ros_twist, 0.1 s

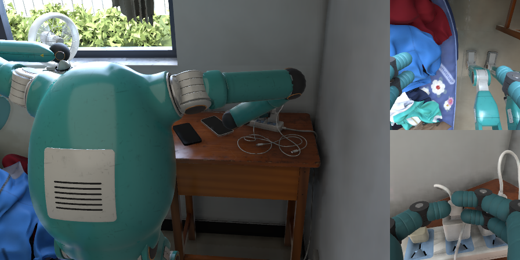R 554 -443 831, 86 -46 -20, -47 -88 -2, 5, tips 0 -13 130, 12 5 130, -12 13 132. L 368 276 892, 0 0 -100, 1 -100 0, 95, tips 0 57 146, 12 -56 146, -12 -56 146. Base. Camera -945 -409 1585, 86 14 -50, 13 -99 -5

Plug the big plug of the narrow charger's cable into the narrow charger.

right_twist: {linear: {x: 0.009, y: -0.014, z: -0.012}, angular: {x: 0.00, y: 0.00, z: 0.00}}
right_gripper: {position: 0.000}
right_thumb: {thumb_x: 0.000, thumb_y: 0.000, thumb_z: 0.000}
right_index: {index_x: 0.000, index_y: 0.000, index_z: 0.000}
right_middle: {middle_x: 0.000, middle_y: 0.000, middle_z: 0.000}
left_twist: {linear: {x: 0.000, y: 0.000, z: 0.000}, angular: {x: 0.00, y: 0.00, z: 0.00}}
left_gripper: {position: 0.096}
left_thumb: {thumb_x: 0.000, thumb_y: 0.000, thumb_z: 0.000}
left_index: {index_x: 0.000, index_y: 0.000, index_z: 0.000}
left_middle: {middle_x: 0.000, middle_y: 0.000, middle_z: 0.000}
cmd_vel: {linear: {x: 0.000, y: 0.000}, angular: {z: 0.00}}
